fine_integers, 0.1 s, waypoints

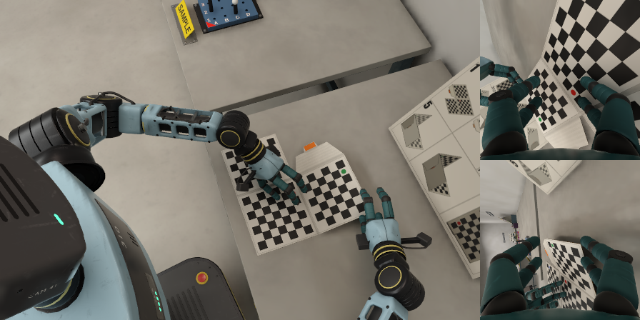R 596 -36 84, 41 76 -51, -12 -51 -85, 58, tips 19 -37 131, 19 37 131, -19 42 131, -19 -37 131. L 456 92 41, 33 -65 -68, -30 61 -73, 58, tips 19 37 131, 19 -37 131, -19 -37 131, -19 37 131. Base. Camera 236 -164 938, 15 40 -91, 89 -44 -4
59641,-3612,8432,-20923,3809,-3795,5795,1857,-3673,13127,1857,3742,13093,-1857,4161,13120,-1857,-3723,13105,45558,9191,4135,-6262,26435,-11522,5751,1855,3718,13107,1857,-3653,13124,-1857,-3652,13124,-1857,3747,13095,0,0,0

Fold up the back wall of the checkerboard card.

57255,-2618,11474,-21341,2036,-5025,5783,1857,-3692,13128,1857,3792,13093,-1857,3361,13120,-1857,-3638,13128,45287,9448,2519,-6300,26494,-11559,8804,1854,6787,12709,1857,-3705,13031,-1857,-3705,13031,-1857,6711,12697,72,37,-2
